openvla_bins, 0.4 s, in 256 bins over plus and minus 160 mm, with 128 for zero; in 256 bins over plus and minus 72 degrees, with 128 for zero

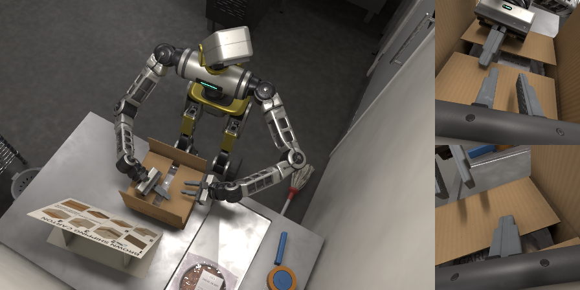R -202 206 1510, 73 64 24, -52 75 -41, 0. L -124 167 1482, -87 -4 49, 29 -85 45, 28. Base. Camera 1562, 7 -43 -90

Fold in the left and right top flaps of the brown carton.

128 128 128 128 128 128 0 182 104 125 136 108 145 115 128 128 128
